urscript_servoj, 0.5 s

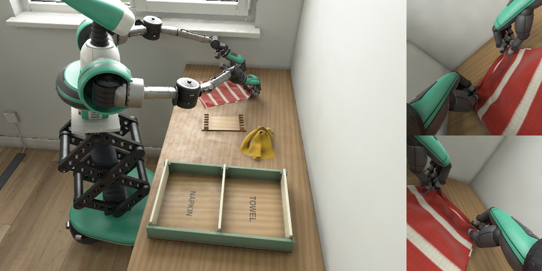R joints 86 4 -91 45 46 -37 47, 736 41 24, 23 6 -97, 93 27 24, 0, tips 22 49 121, 23 62 127, 5 52 124, -12 51 122, -28 52 109. L joints 90 35 -96 54 96 -30 -8, 737 214 24, 15 -7 -99, -90 40 -16, 0, tips 15 -50 120, 20 -59 126, 5 -47 121, -13 -50 121, -27 -52 109. Torso joints 210. Base. Camera 96 -1254 975, 22 72 -66, 96 -28 0
servoj([1.4951, 0.0624, -1.5809, 0.7909, 0.7978, -0.6500, 0.8189]) # right
rq_move(255) # right
set_thumb([0.022, 0.049, 0.121]) # right
set_index([0.023, 0.062, 0.127]) # right
set_middle([0.005, 0.052, 0.124]) # right
set_ring([-0.012, 0.051, 0.122]) # right
set_little([-0.028, 0.052, 0.109]) # right
servoj([1.5644, 0.6058, -1.6686, 0.9462, 1.6705, -0.5236, -0.1361]) # left
rq_move(255) # left
set_thumb([0.015, -0.050, 0.120]) # left
set_index([0.020, -0.059, 0.126]) # left
set_middle([0.005, -0.047, 0.121]) # left
set_ring([-0.013, -0.050, 0.121]) # left
set_little([-0.027, -0.052, 0.109]) # left
set_torso([0.210])
set_base([0.000, 0.000, 0.0000])

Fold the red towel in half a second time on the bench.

servoj([1.4939, 0.0377, -1.5740, 0.7418, 0.8199, -0.6358, 0.7839]) # right
rq_move(205) # right
set_thumb([0.014, 0.028, 0.125]) # right
set_index([0.021, 0.064, 0.125]) # right
set_middle([0.004, 0.065, 0.125]) # right
set_ring([-0.012, 0.064, 0.121]) # right
set_little([-0.028, 0.066, 0.109]) # right
servoj([1.5573, 0.5666, -1.6490, 0.8840, 1.6957, -0.5461, -0.1762]) # left
rq_move(206) # left
set_thumb([0.015, -0.029, 0.125]) # left
set_index([0.021, -0.064, 0.125]) # left
set_middle([0.004, -0.066, 0.126]) # left
set_ring([-0.013, -0.063, 0.121]) # left
set_little([-0.027, -0.066, 0.109]) # left
set_base([0.000, 0.000, 0.0002])
